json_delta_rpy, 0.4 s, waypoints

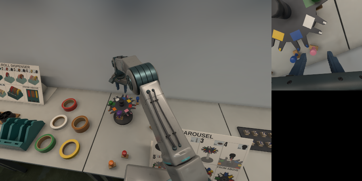R 641 335 159, 0 0 -100, 33 94 0, 50. Base. Camera 4 160 812, 70 8 -71, 12 -99 0

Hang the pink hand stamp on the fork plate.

{"arm": {"position": {"x": 22.4, "y": -24.1, "z": -67.9}, "rotation": {"roll": -0.2, "pitch": -0.1, "yaw": 1.9}}}
